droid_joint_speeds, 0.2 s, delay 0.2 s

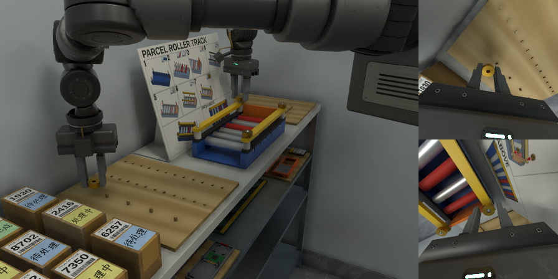R joints 106 -3 -127 73 -58 26 78, 592 -46 927, 0 0 -100, 100 1 0, 36. L joints 100 61 -119 86 -69 6 -103, 495 530 873, 1 0 -100, -62 -78 0, 26. Torso joints 729. Camera -162 825 1247, 66 -64 -38, -70 -72 0

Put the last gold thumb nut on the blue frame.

[-0.01, 0.01, 0.07, -0.02, -0.09, -0.01, -2.27, 0.67, 0.21, -0.36, -0.02, 0.51, -0.05, 0.05, 1.97, 0.88, -0.006]
